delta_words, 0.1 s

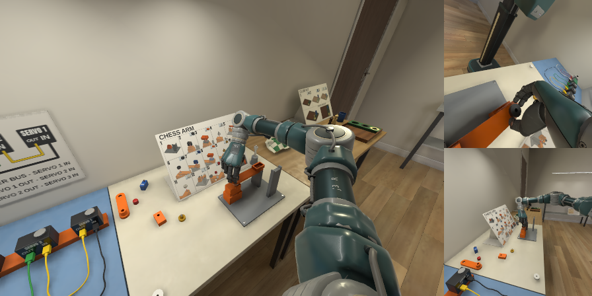R 54 466 507, -1 100 0, -41 0 -91, 32, tips 15 24 124, 24 70 125, 6 70 125, -10 41 66, -22 39 59. Base. Head -44 33. Camera 1372, 0 54 84, 100 0 0

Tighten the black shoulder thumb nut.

R down 1 ccw 28 close 1t500500499i500499500m500500500r500500500l500500500 B500500500 E500500
